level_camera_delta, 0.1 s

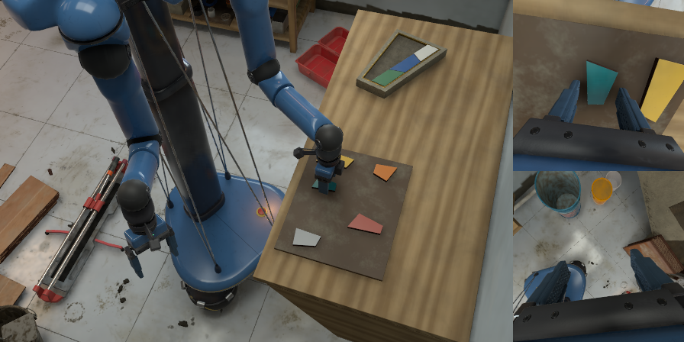R -369 1312 603, 5 95 -32, -77 -17 -62, 94. L 92 1475 921, 0 100 0, 40 0 92, 57. Base. Camera 1511, -7 83 55, 100 8 0

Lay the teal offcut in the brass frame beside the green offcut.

R500500500 L500507500500500500500 B500500500
